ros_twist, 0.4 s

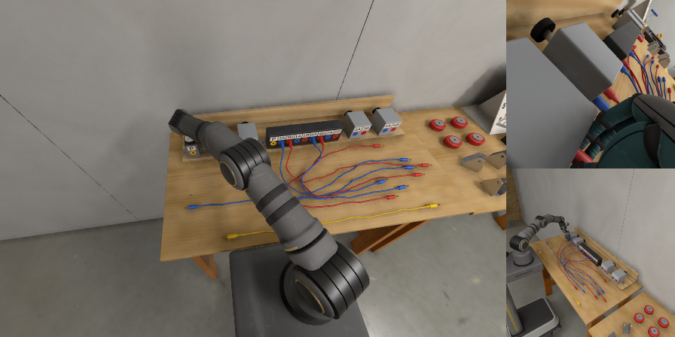R 550 178 906, 4 0 -100, 1 -100 0, 10, tips 11 27 104, 20 49 105, 5 49 105. Base. Head -9 55. Camera 11 149 1553, 57 -9 -82, -15 -99 0

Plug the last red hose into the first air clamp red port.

twist: {linear: {x: -0.040, y: 0.007, z: -0.005}, angular: {x: 0.07, y: -0.22, z: -0.41}}
gripper: {position: 0.016}
thumb: {thumb_x: -0.002, thumb_y: -0.013, thumb_z: 0.002}
index: {index_x: 0.001, index_y: 0.011, index_z: 0.002}
middle: {middle_x: 0.000, middle_y: 0.011, middle_z: 0.002}
cmd_vel: {linear: {x: 0.000, y: 0.000}, angular: {z: 0.000}}
head: {pan: 0.00, tilt: 0.00}
